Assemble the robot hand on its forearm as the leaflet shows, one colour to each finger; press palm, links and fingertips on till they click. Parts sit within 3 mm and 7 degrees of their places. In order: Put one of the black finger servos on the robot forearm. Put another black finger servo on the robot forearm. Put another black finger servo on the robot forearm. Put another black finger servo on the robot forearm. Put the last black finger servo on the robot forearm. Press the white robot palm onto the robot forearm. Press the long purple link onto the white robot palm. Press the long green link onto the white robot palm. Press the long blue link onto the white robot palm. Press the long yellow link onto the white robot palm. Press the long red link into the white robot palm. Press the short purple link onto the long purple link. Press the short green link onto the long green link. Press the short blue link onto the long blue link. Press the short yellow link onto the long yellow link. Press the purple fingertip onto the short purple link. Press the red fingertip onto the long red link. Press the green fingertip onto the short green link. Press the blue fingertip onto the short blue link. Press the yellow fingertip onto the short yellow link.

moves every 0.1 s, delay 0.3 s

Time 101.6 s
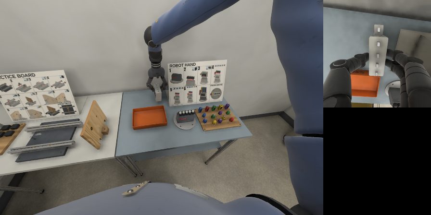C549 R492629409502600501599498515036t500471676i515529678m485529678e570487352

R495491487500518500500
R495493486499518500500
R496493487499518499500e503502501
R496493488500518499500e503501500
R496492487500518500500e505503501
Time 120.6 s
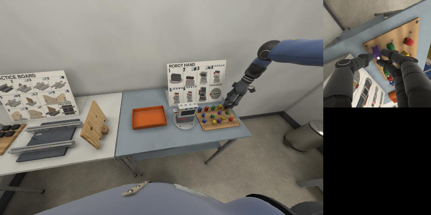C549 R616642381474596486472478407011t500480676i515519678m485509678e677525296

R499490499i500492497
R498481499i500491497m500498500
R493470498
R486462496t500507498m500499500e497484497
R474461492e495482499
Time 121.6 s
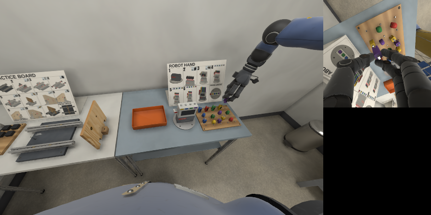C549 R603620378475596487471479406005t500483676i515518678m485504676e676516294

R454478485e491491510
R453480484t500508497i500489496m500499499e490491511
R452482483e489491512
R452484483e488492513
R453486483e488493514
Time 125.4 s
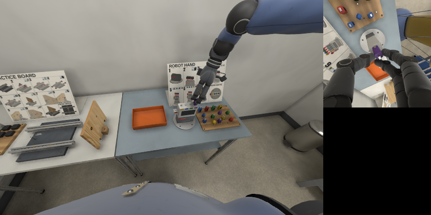C549 R547606359477596484472477407006t500483676i515521679m485503675e658504314

Ri500501500m500514502
R499498499i500498500m500509502
R499491499t500499501i500497500
R499483499m500502501e499491495
R503476501e500487491
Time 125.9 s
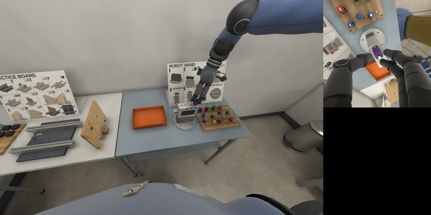C549 R547606359477596484472477407024t500476676i515526678m485520677e658504314

R509474504m500501500
R522487509500499500500
R533506514
R538519516
R538525516501500500500e515516490
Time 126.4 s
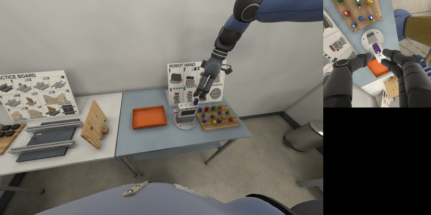C549 R551596360476596484472478407025t500475677i515523678m485523678e659499310

R536527515e515516490
R535528514501499500500e513516492
R536530515
R535530515501500500500
R531528513502500500500
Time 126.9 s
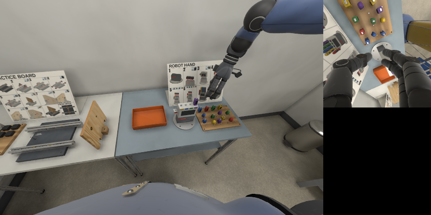C549 R571608369475596484473477406025t500475677i515523678m485523678e666506304

R527527510
R518521507
R510515504
R503507501
R500501499
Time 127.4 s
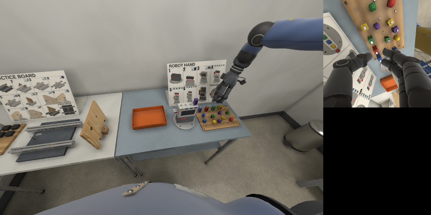C549 R589624377474595484474478406025t500475677i515523678m485523678e671515302

Re499497500
hold
hold
R499504499
R499510499501501500500
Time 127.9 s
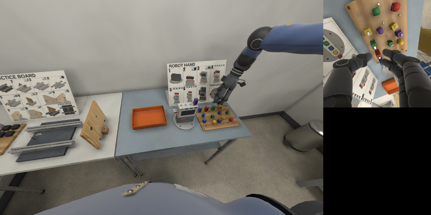C549 R591628377475596485474478406025t500475677i515523678m485523678e672517302

R499514499501502500500
R498516499500502500500
R498517499
R499516499
R499513499
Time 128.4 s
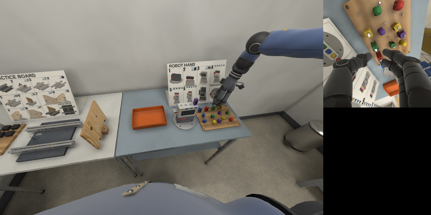C549 R591633377475596486472479406025t500475677i515523678m485523678e672519302

R499509499
R499506499
R499503499
hold
R499499499
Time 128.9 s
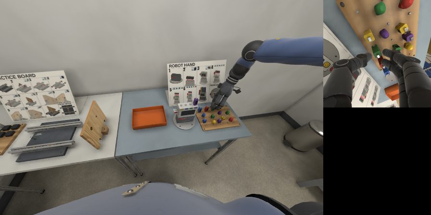C549 R591641377475596486472479406025t500475677i515523678m485523678e672524304

Rt500504500i500497500m500496500
Rt500505500i500496500m500495500
Rt500505500i500496500m500495500
Rt500505500i500496500m500495500
Rt500505500i500496500m500495500
Rt500501500i500501500m500495500
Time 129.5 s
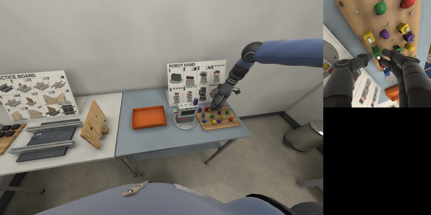C549 R591642377475596486472479406018t500479677i515520678m485519678e673524304

Rt500499500m500495500
Rm500495500
Ri500499500m500495500
Rm500495500
Rt500505498i500497499m500498499
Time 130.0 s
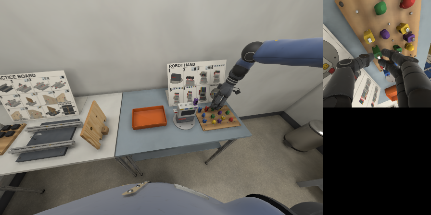C549 R591642377475596486472479406013t500481677i515520678m485513678e673524304

Rt500509497i500494498m500496498
Rt500512496i500492497m500495497
R499497499t500509497
R499490499i500491497
R497481500i500489497e500491497
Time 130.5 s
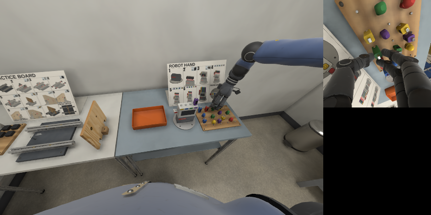C549 R591642377475596486472479406008t500483676i515520678m485507677e673524304

R488469500e496485500
R478460500e492482504
R470457499e489481507
R466457497e486479509
R465458494
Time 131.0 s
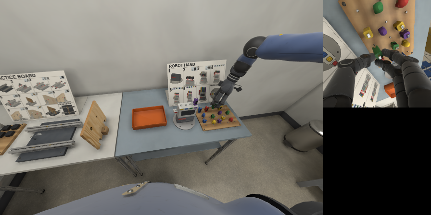C549 R589634377474596486472479406004t500485676i515520678m485504675e672520303

R464458492499500500500
R463459489
R463460487
R463461484499499500500e486480505
R463463481e486479504
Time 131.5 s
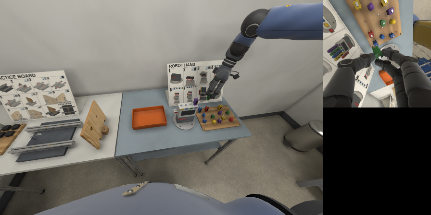C549 R569609375475596486471479406004t500485676i515520678m485504675e664506308

R461468477e488483504
R462476474499500500500
R468496474
R476515478
R487526487
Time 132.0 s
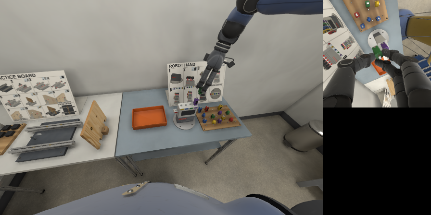C549 R551591366476596486472479406004t500485676i515520678m485504675e658497310

R495528495e503516507
R498522498
R499513498
R499505498
R499501499
